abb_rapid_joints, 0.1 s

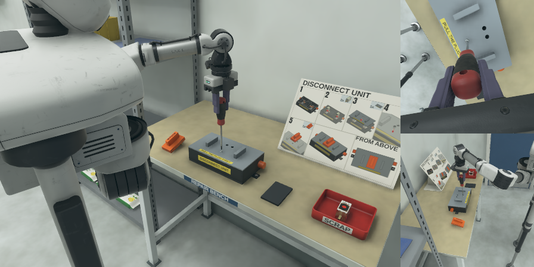R joints -81 111 77 103 -114 -97 58, 660 194 241, 1 0 -100, 99 10 1, 31. Torso joints 638. Base. Camera 100 -541 649, 47 74 -48, 83 -55 -3
MoveAbsJ [-81.0,111.2,76.9,103.4,-113.7,-96.6,57.9], vmax, fine, tool0;
g_MoveTo 31.2;
Set_torso [638.2];
Set_base [0.0,0.0,0.0];

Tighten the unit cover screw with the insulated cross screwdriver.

MoveAbsJ [-81.6,111.9,77.2,103.7,-114.3,-95.9,27.4], vmax, fine, tool0;
g_MoveTo 21.7;
Set_base [-0.1,0.0,0.0];
